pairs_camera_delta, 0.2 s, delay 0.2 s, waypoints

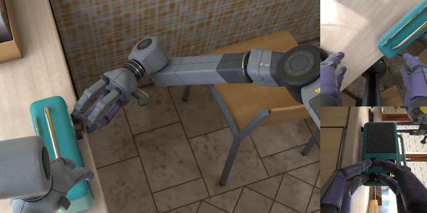R -194 38 1090, -63 69 -35, 5 -41 -91, 1, tips 22 -13 172, 22 7 171, -22 19 175, -22 -22 176. L -202 199 824, -4 43 90, 44 -80 41, 151, tips 22 88 176, 22 -88 176, -22 -88 176, -22 88 176. Camera 1961, 4 -43 -90

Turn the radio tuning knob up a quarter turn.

R: position x=+0 y=-2 z=-2 rotation rx=-12.0 ry=+3.8 rz=-2.0 grip=+1 thumb thumb_x=+0 thumb_y=+0 thumb_z=-1 index index_x=+0 index_y=+0 index_z=+0 middle middle_x=+0 middle_y=-13 middle_z=-5 ring ring_x=+0 ring_y=+15 ring_z=-5 | L: position x=+0 y=+0 z=+0
